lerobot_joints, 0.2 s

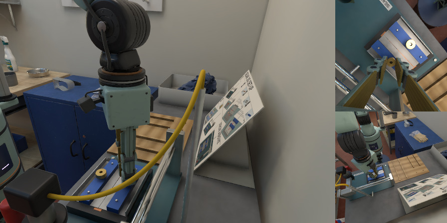R joints 3 32 113 0 35 -42, 714 -38 82, 0 0 -100, -63 78 0, 25. Torso joints 155. Camera 899 -373 439, -23 87 -44, 96 28 5
{"j1.pos": 3.1, "j2.pos": 31.8, "j3.pos": 113.3, "j4.pos": -0.3, "j5.pos": 35.1, "j6.pos": -41.9, "grip.pos": 14, "t1.pos": 155.0}

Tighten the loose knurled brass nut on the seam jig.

{"j1.pos": 3.1, "j2.pos": 32.0, "j3.pos": 113.1, "j4.pos": -0.2, "j5.pos": 35.2, "j6.pos": -22.0, "grip.pos": 0, "t1.pos": 154.9}
